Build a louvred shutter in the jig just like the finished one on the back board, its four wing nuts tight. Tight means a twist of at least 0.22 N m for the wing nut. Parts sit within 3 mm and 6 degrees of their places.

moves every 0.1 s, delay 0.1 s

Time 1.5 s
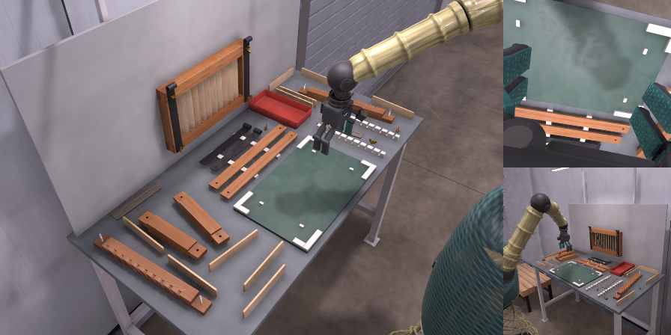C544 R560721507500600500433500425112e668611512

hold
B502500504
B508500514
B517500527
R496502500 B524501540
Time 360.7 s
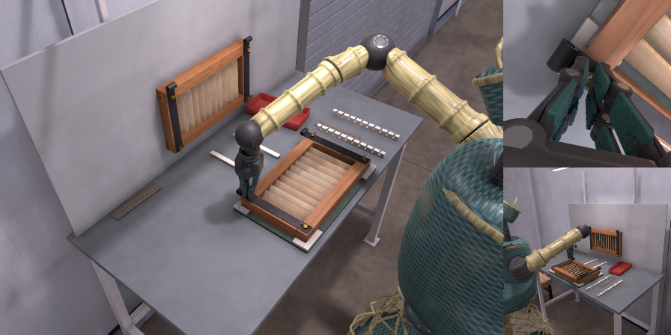C544 R495764496499600499596500474010e594671556

R500504501500504500500
R500504501500516500500
R500504500500527500500e499492495
R500504500500531500500e499492495
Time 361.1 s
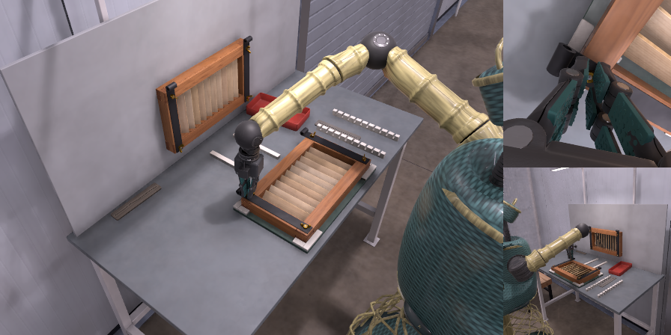C544 R495764496499600499588500452009e594669555

R500504500500532500500e499491494
R500504499500533500500e498490493
R500504499500528500500e498492493
R500504499500516500500
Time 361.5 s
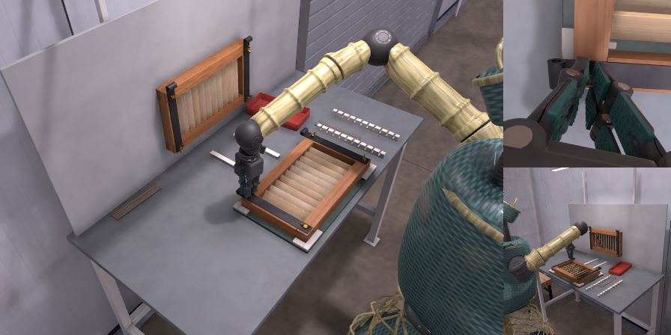C544 R495764496499600500556501417009e594664552

hold
hold
R500504500500513499500
R500504499499527499500e497492493
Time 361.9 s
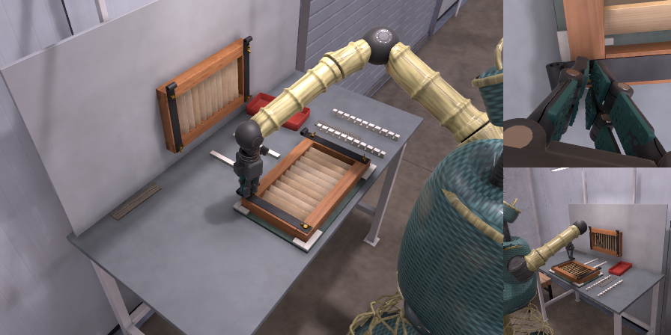C544 R495765496499600500545500411009e593662551

R500504499499532500500e498491493
R500504500500532500500e498489491
R500503500500532499500e497489489
R500503499499530499500
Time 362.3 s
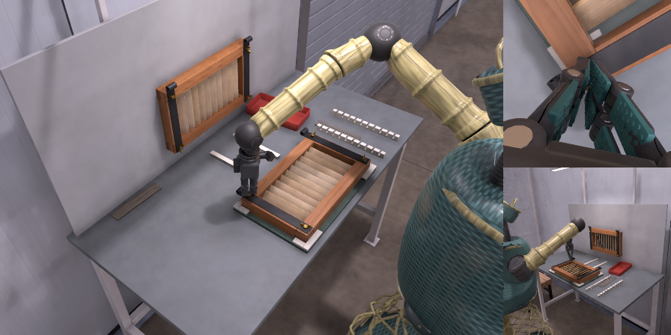C544 R495765496500600500497500400008e593657547

R500502499500518500500
R501502500500506500497
R501502500500501500503
hold
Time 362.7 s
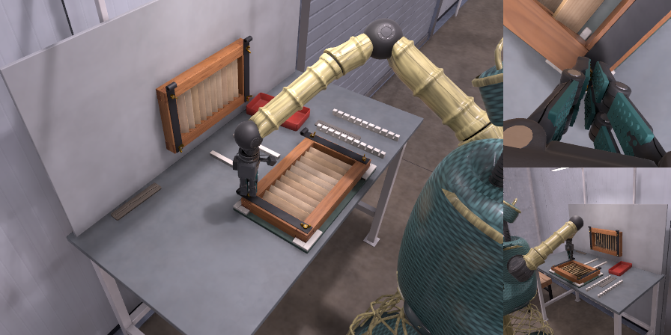C544 R495765496500600500480500402009e593655545

R500503499
R499501499500499500496
hold
hold
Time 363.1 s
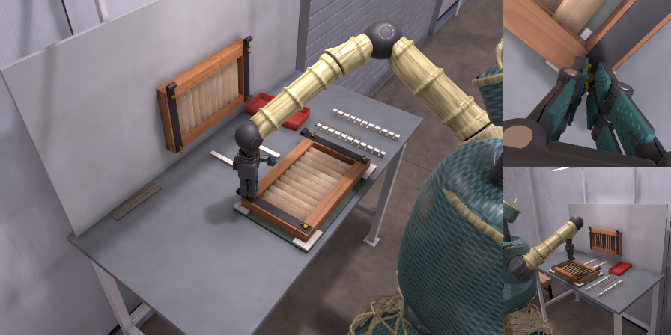C544 R495765496500600500481500402010e592655545

hold
R501502500500494500500
R501503500500487499500e500509506
R501504500500485499500
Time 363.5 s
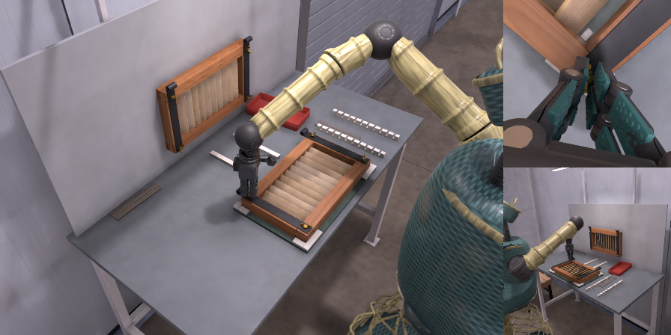C544 R495766496500600500491500400010e592657546

R500504500501486499500
R500503500501491500500
R499502500500497500500
hold
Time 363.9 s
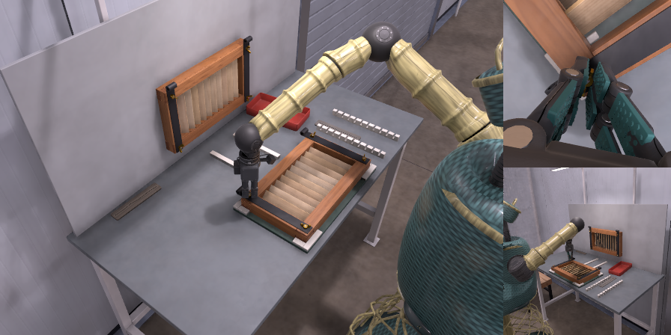C544 R496767496501600501504501400010e592658547

hold
R499496500
R499492500500496500500e503499503
R500493500500478500500e503508509
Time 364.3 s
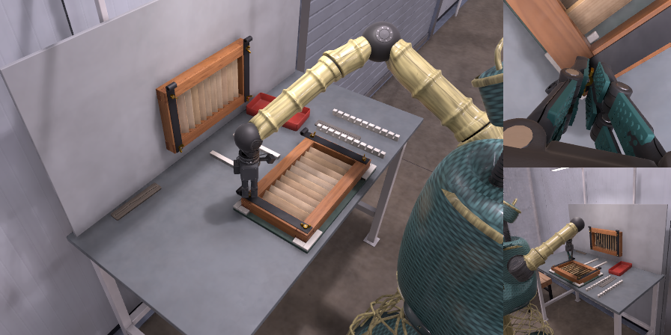C544 R495765496501600500507500400010e593658547

R501497500500459500500e502516513
R500500500500451500500
R500501500500449500500e501520513
R500500499500449500500
